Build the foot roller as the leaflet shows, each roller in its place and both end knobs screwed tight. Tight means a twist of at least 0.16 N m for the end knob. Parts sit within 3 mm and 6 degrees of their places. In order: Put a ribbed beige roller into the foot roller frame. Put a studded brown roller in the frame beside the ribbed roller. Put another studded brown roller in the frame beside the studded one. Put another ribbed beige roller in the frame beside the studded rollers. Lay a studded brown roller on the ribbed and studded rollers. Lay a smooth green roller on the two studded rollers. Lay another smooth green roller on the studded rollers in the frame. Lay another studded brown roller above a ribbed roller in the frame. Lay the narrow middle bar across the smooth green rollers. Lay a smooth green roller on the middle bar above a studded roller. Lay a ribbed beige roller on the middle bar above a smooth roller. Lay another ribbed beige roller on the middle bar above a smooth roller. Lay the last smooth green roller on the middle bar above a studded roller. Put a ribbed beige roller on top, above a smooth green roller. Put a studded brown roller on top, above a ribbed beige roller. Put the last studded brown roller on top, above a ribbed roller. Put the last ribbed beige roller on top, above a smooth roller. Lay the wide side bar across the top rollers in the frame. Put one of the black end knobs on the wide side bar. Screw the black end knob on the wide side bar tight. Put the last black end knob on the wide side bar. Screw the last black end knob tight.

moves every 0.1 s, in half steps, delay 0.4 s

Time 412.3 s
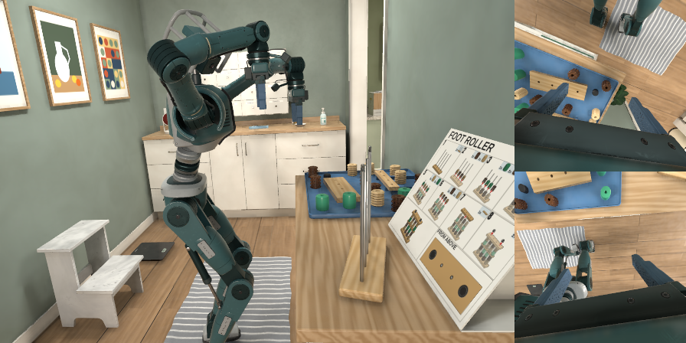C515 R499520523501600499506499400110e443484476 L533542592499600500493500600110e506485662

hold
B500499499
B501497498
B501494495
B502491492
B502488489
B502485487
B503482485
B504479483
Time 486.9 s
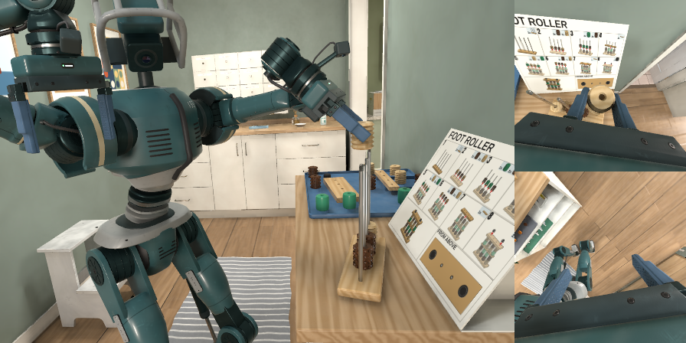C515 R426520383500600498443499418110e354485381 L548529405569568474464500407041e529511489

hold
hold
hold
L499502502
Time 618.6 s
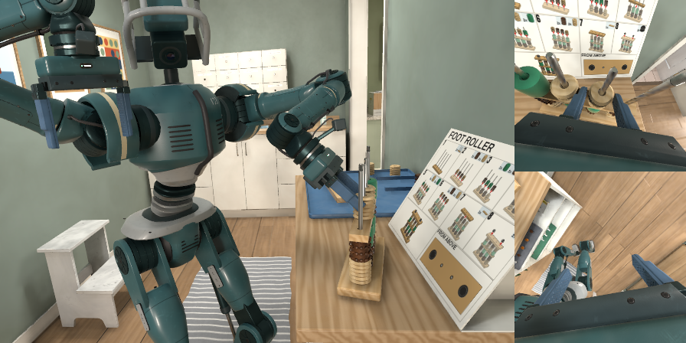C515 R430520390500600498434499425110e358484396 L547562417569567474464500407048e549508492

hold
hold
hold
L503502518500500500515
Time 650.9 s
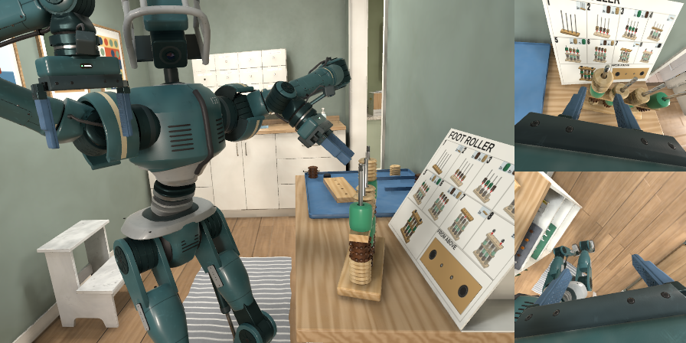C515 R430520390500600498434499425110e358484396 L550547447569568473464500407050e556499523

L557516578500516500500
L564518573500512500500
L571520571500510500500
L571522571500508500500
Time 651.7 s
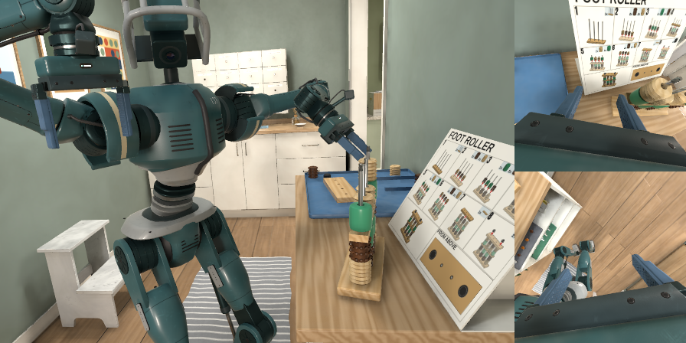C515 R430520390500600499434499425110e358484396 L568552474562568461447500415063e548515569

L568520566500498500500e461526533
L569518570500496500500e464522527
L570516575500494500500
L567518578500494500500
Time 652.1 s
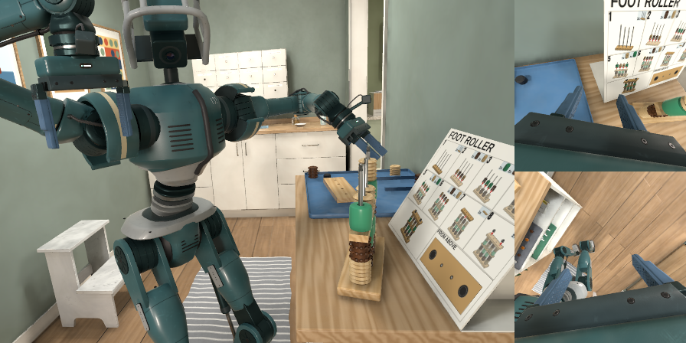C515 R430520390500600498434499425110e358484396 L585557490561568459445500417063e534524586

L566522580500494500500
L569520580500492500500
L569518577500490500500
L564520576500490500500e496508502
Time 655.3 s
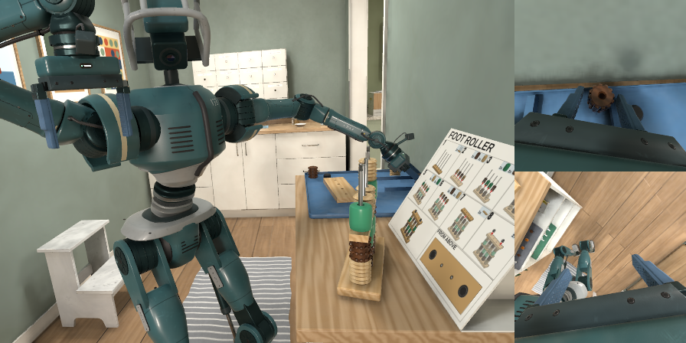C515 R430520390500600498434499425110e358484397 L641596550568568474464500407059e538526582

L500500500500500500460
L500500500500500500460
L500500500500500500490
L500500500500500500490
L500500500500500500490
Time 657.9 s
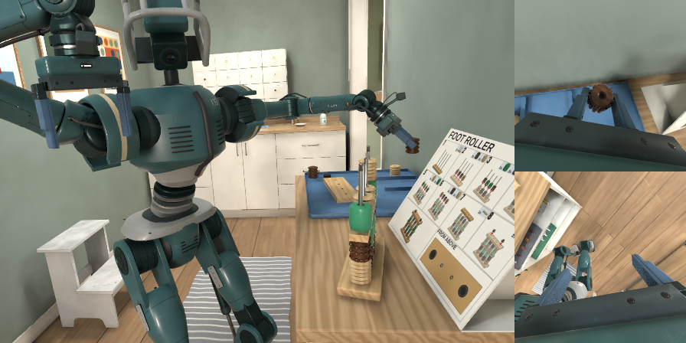C515 R430520390500600498434499425110e358484397 L621557526566568468456500410041e527527592

L442456432500504500500
L441460431
L439466430
L438468428
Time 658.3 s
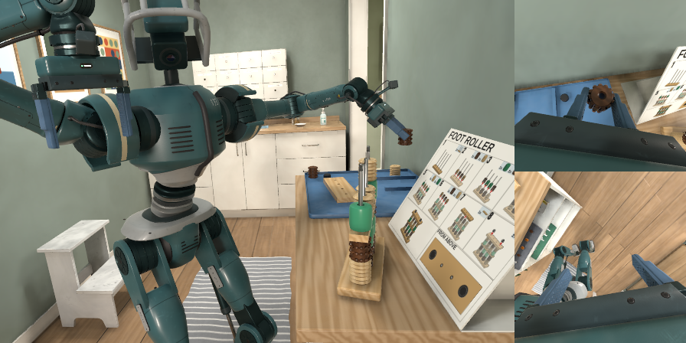C515 R430520390500600498434499425110e358484397 L609547512565568465452500412041e530525590

L439468427e540470456
L439470427e541460448
L440472425500498500500
L439478424
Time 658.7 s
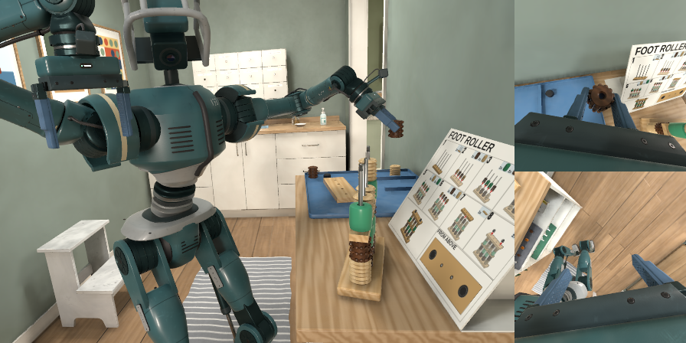C515 R430520390500600498434499425110e358484397 L595538496564568464451500413041e538522583

L441482424500498500500
L444482421500496500500e538452412
L448480419500494500500
L448480416500494500500
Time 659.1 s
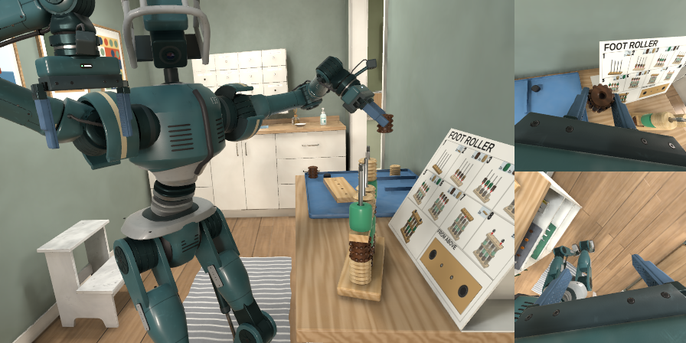C515 R430520390500600498434499425110e358484396 L583532482564568464451500413041e545515574

L446486415499494502500
L453494413500492500500
L459500410500490500500e502462381
L466512411500490500500
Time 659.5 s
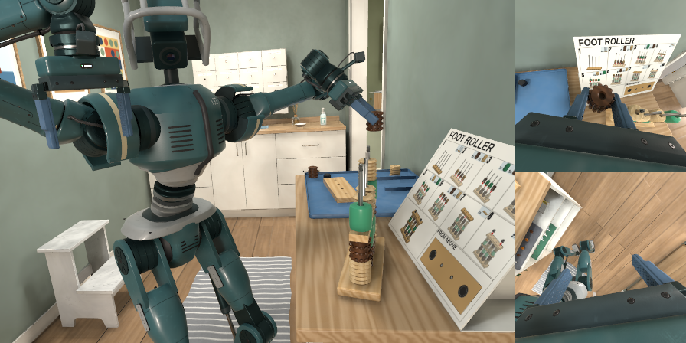C515 R430520390500600498434499425110e358484397 L570527464566568467454500411041e554504550

L470522414500490500500
L480530428
L487532444498496499500
L493528465
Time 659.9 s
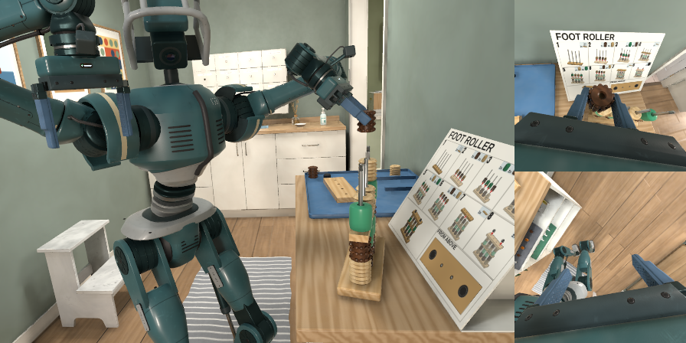C515 R430520390500600498434499425110e358484397 L561526448567568471459500409041e556498531

L495520475
L499512486
L498508493
hold
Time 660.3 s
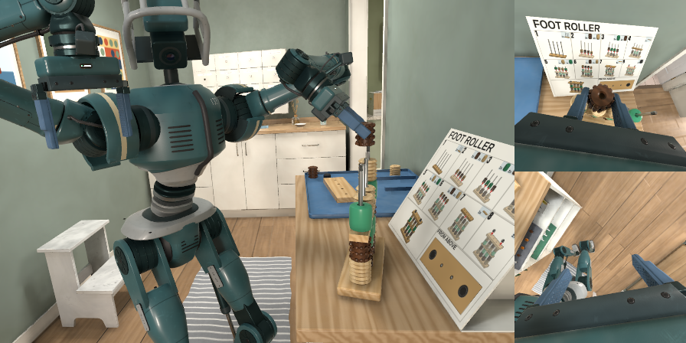C515 R430520390500600498434499425110e358484397 L556533431569568475465500406041e553497511

hold
hold
L502500501
L502502501
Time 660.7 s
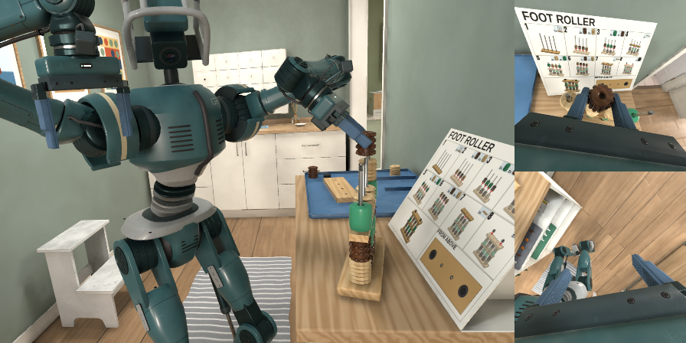C515 R430520390500600498434499425110e358484396 L556535429569567474465500406041e553498509

L502506501
L502508501
L500508503
L499510502
L499510502
L500508500
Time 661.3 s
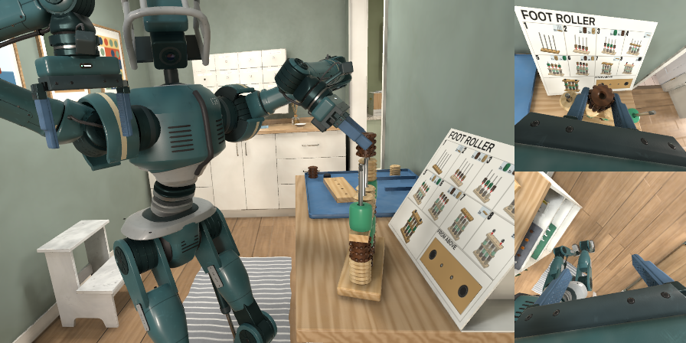C515 R430520390500600498434499425110e358484396 L556536429569567474465500406041e554499509

L500508500
L500510500
L500512500
L500512500
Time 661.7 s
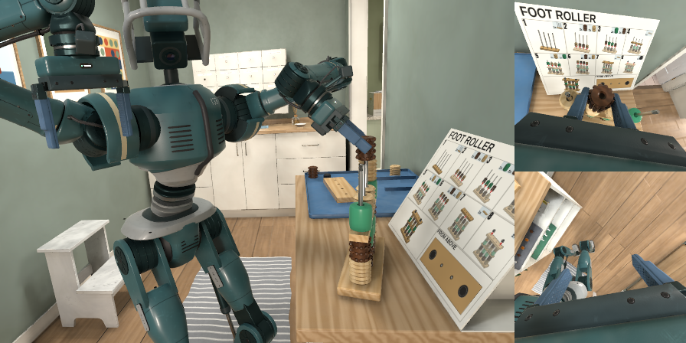C515 R430520390500600498434499425110e358484396 L556538429569567474465500406041e554500509

L500512500
L500512500
L500510500
hold
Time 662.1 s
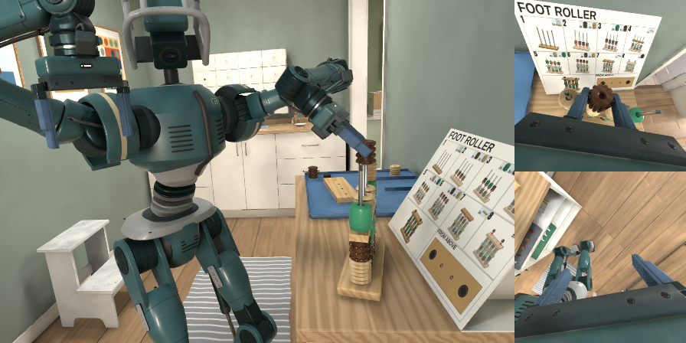C515 R430520390500600498434499425110e358484396 L556540429569567474465500406041e554501509

hold
hold
L501508498
L501516498
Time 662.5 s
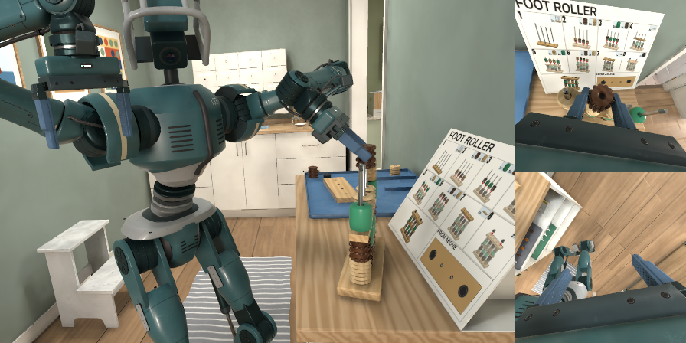C515 R430520390500600498434499425110e358484396 L556542429569567474465500406041e554502509

L498528499e501506496
L497534500
L499532502
L499528502
L500520500
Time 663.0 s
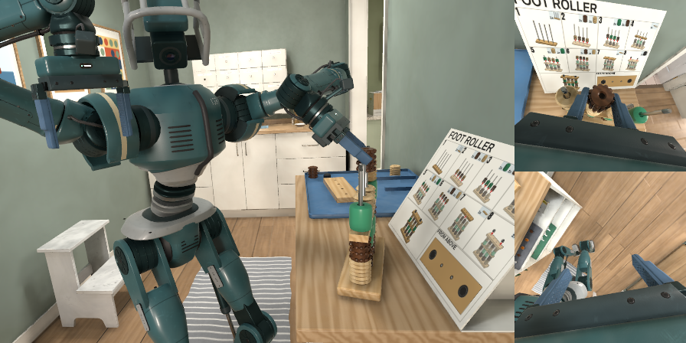C515 R430520390500600498434499425110e358484396 L556546429569568474465500406041e555503508

L498516499
hold
hold
hold
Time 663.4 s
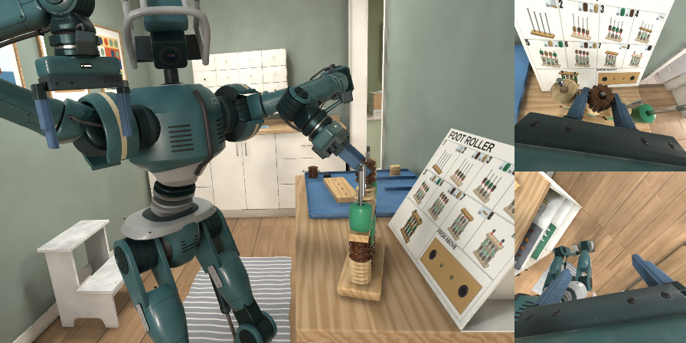C515 R430520390500600498434499425110e358484396 L556552429569567474465500406041e555505507

L500500500500500500514
L500500500500500500507
hold
L500500500
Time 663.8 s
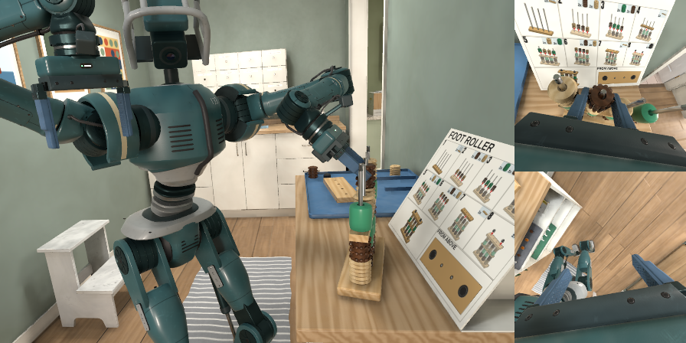C515 R430520390500600498434499425110e358484396 L556553429569567474465500406041e555506507

L499500502
L493496502
L486492504
L474486509
L463480513
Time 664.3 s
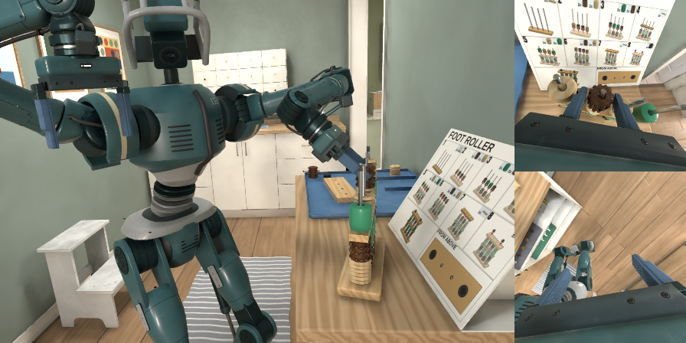C515 R430520390500600498434499425110e358484396 L556553429569567474465500406048e555506507

L454476516
L456476518
L471486512
hold
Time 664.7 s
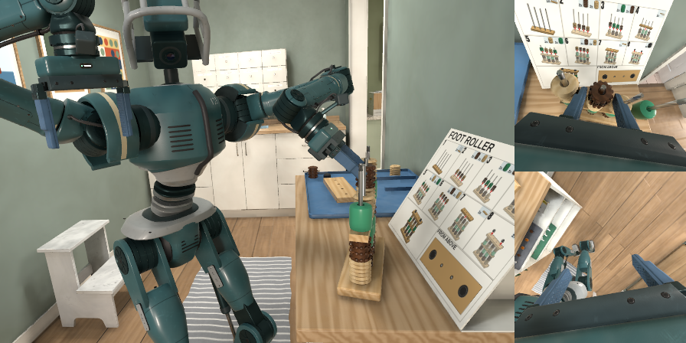C515 R430520390500600498434499425110e358484396 L552551431569567474465500406048e555505506

hold
hold
L504500520502500501515
L509502545e511496546
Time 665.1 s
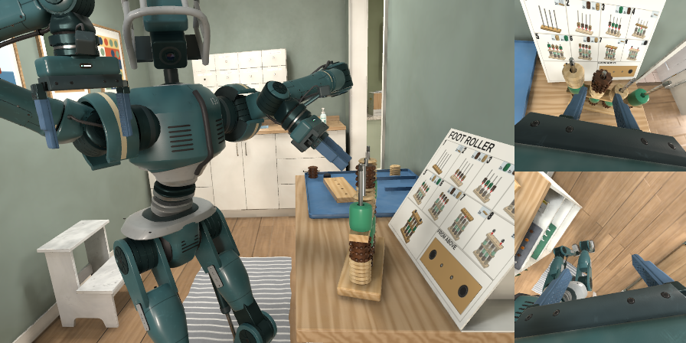C515 R430520390500600498434499425110e358484396 L545547433569567474465500406048e554503505

L514502573500504500500e516498577
L518504589500508500500e519506601
L527502594500512500500e514514625
L540504592500514500500e503522644
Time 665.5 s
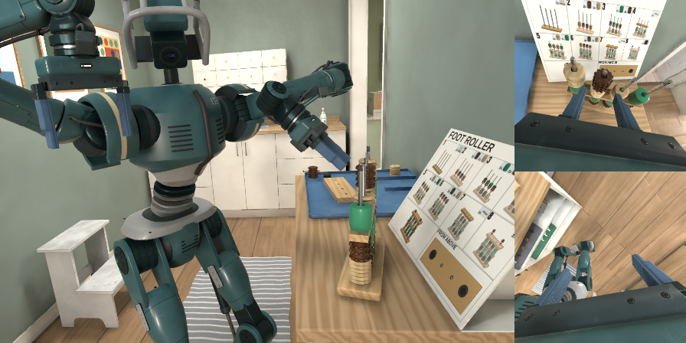C515 R430520390500600498434499425110e358484396 L545547436569568475465501406058e555502509

L553504582500518500500e490534657
L561504573500522500500e473542658
L564512567500522500500e458548648
L566516561500522500500e447550633
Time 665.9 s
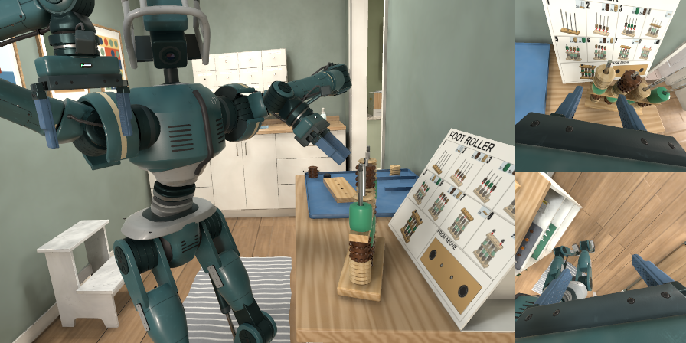C515 R430520390500600498434499425110e358484396 L549547452567568470460500408063e558504526

L569516561500522500500
L572518567500522500500
L568522571500520500500
L560522575500518500500
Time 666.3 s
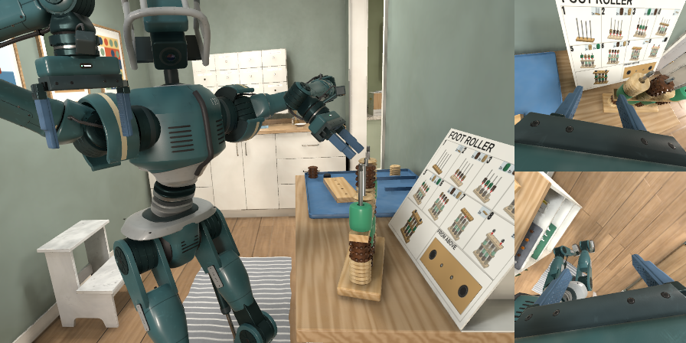C515 R430520390500600498434499425110e358484397 L561549468562568461447500415063e553512559

L550520577501516498500
L541520582501516498500e428534554
L527518589500514500500
L519518595500512500500
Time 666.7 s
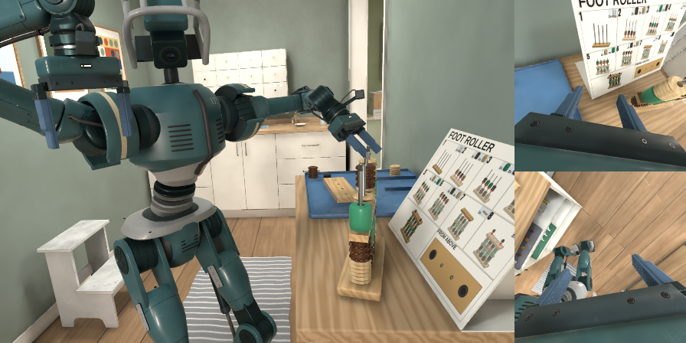C515 R430520390500600498434499425110e358484396 L576553481555568451434500425063e539522582

L510518596500510500500
L505518593501510498500e424526530
L499518597501508498500e424528525
L494520600500506500500e426528519
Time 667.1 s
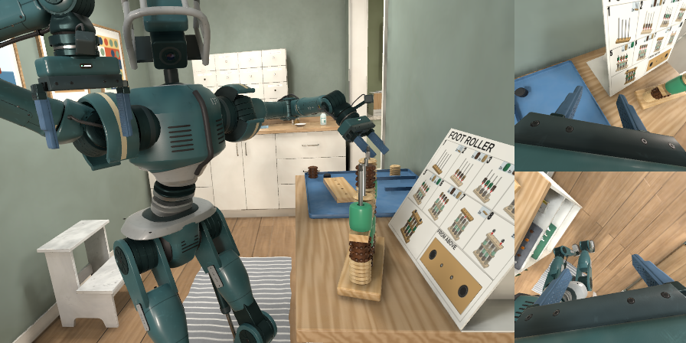C515 R430520390500600498434499425110e358484396 L585557500549568445426499433063e519530597

L487522599502506501500e426526516
L481518594e428524510
L478514594500504500500e430522506
L475512597e435522502
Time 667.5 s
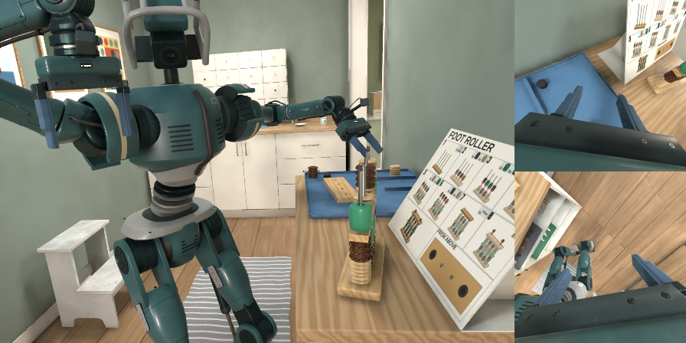C515 R430520390500600498434499425110e358484396 L586561521546567442422500438063e503535602

L474510596e440522499
L469510595503502500500e443518496
L462512591e444516495
L456514589500502500500
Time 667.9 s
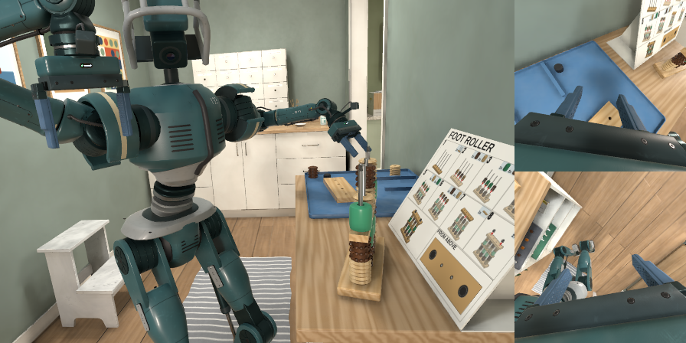C515 R430520390500600498434499425110e358484396 L582565541544568441420500440063e488540604

L456514589
L457512587
L464510567e461456503
L473506548e469390515
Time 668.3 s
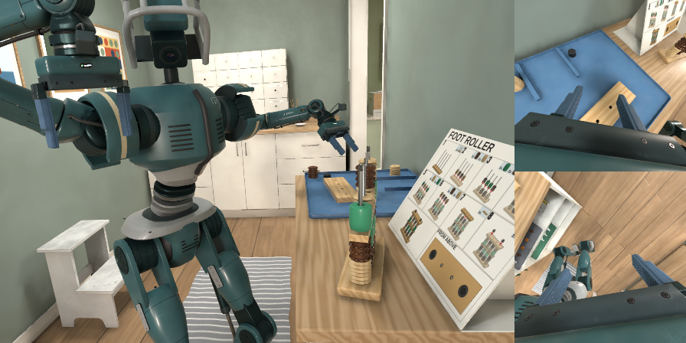C515 R430520390500600498434499425110e358484396 L576567558544568441419501441063e479543603

L478506539e481354516
L479506540e496368505
L472508555e508374494
L459512573e515388489
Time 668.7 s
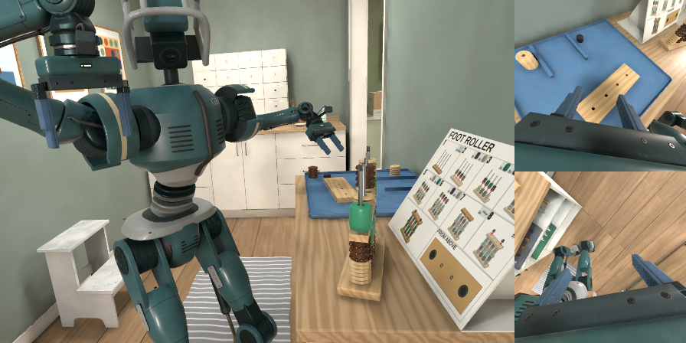C515 R430519390500600498434499425110e358484396 L567569576543567440419500442063e467534604

L451516582e513426488
L448520582e505468494
L456534567e503502500
L464544551e509508505
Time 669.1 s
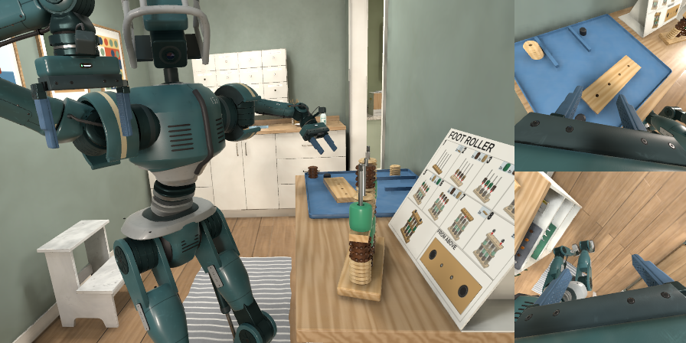C515 R430520390500600498434499425110e358484396 L562570585543568440419500442063e467513604

L477546530e519506506
L490538515e523500504
L496526505e517500501
hold
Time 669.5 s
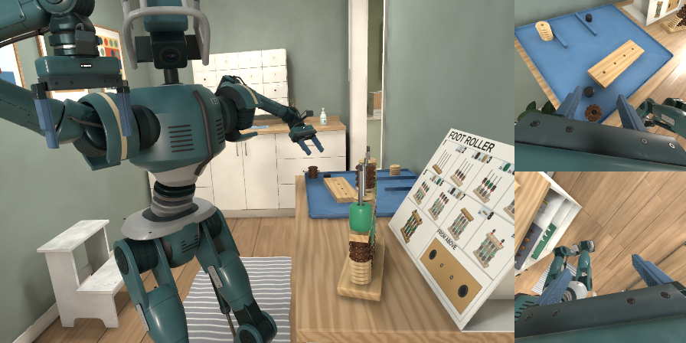C515 R430520390500600498434499425110e358484396 L551576603543567440419500441063e469505603

L500502500
hold
L500500500500500500503
L501506498500500500503
